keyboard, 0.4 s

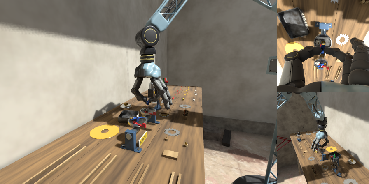R 40 175 605, 0 100 -1, 93 -1 -38, 6, tips 0 -16 158, 30 95 176, 0 13 160, -30 95 176. Camera 303, -1 21 98, 100 3 0

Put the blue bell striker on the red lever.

> f6 s1 x6 index 0 -1 0 middle 0 -1 -1
